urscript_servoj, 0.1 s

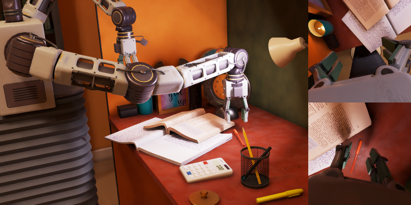R joints 67 19 -46 43 49 -95 -58, 763 -277 819, 1 0 -100, 95 -32 1, 52. L joints 149 7 -135 112 147 -54 60, 430 -10 989, 0 0 -100, 0 -100 0, 112. Torso joints 271. Camera 35 -1481 1318, 30 91 -29, 94 -34 -8
servoj([1.1701, 0.3280, -0.8102, 0.7573, 0.8556, -1.6645, -1.0063]) # right
rq_move(137) # right
servoj([2.6077, 0.1155, -2.3510, 1.9634, 2.5707, -0.9338, 1.0485]) # left
rq_move(0) # left
set_torso([0.271])

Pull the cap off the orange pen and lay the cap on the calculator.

sync()
